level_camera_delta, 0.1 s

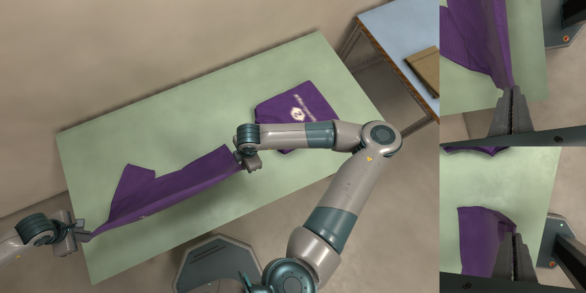R 66 974 265, 2 100 -5, 41 -5 -91, 4. L -503 972 11, 2 100 -4, 41 -5 -91, 4. Base. Camera 1234, -3 94 33, 100 3 0

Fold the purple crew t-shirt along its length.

R503499494500500500496 L503499494500500500496 B500500500
